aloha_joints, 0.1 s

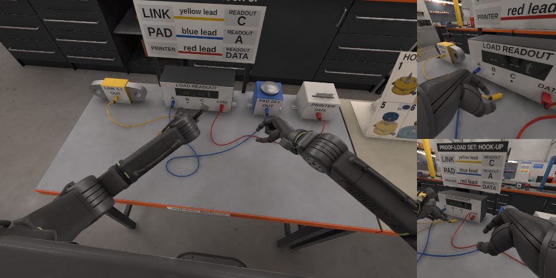R joints 21 48 -43 117 30 -38 68, 499 -103 988, 14 62 -77, 98 0 18, 11, tips 12 22 105, 13 56 106, 6 36 62, -8 34 55, -18 33 50. L joints 28 20 -46 88 -11 -67 116, 609 123 904, 50 -36 -79, -59 -81 0, 11, tips 12 -23 104, 12 -56 105, 6 -36 62, -8 -34 56, -18 -33 50. Torso joints 829. Base. Head 7 56. Camera 124 8 1487, 56 7 -83, 12 -99 0
[0.484, 0.355, -0.799, 1.543, -0.196, -1.177, 2.027, 0.13, 0.012, -0.023, 0.104, 0.012, -0.056, 0.105, 0.006, -0.036, 0.062, -0.008, -0.034, 0.056, -0.018, -0.033, 0.050, 0.370, 0.843, -0.757, 2.048, 0.520, -0.671, 1.183, 0.14, 0.012, 0.022, 0.105, 0.013, 0.056, 0.106, 0.006, 0.036, 0.062, -0.008, 0.034, 0.055, -0.018, 0.033, 0.050, 0.829, 0.000, 0.000, 0.000, 0.119, 0.970]

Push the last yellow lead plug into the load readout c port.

[0.535, 0.302, -0.809, 1.338, -0.199, -1.052, 2.045, 0.14, 0.012, -0.023, 0.104, 0.012, -0.056, 0.105, 0.005, -0.037, 0.062, -0.008, -0.034, 0.055, -0.018, -0.033, 0.050, 0.369, 0.843, -0.757, 2.048, 0.520, -0.670, 1.183, 0.14, 0.012, 0.022, 0.105, 0.013, 0.056, 0.106, 0.005, 0.036, 0.062, -0.008, 0.034, 0.055, -0.018, 0.033, 0.050, 0.829, 0.000, 0.000, 0.000, 0.119, 0.970]
